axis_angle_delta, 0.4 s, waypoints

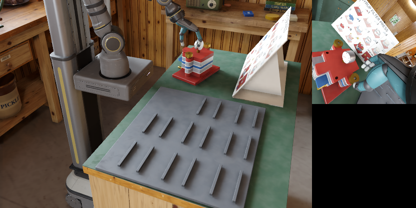R 395 50 162, 0 0 -100, 100 9 0, 44, tips 12 11 104, 17 67 105, 3 68 105. Base. Camera 728 -1112 657, -32 77 -55, 92 38 -1

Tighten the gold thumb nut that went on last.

position: 0.0 -0.1 -1.5; rotation: -0.49 -0.26 0.83 0.1; gripper: 4.4; thumb: 0.0 0.0 0.0; index: 0.0 0.0 0.0; middle: 0.0 0.0 0.0
